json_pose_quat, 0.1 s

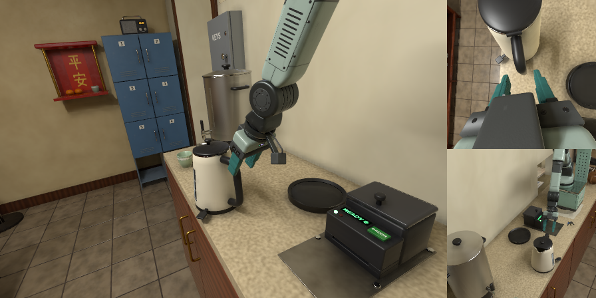R 550 84 186, 51 11 -85, 22 -98 0, 50. Camera 59 328 450, 87 -35 -36, -41 -91 -10
{"arm": {"position": [0.550, 0.084, 0.186], "rotation": [0.030, -0.956, -0.104, -0.272], "gripper": 0.050}}

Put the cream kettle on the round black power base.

{"arm": {"position": [0.573, 0.090, 0.165]}}
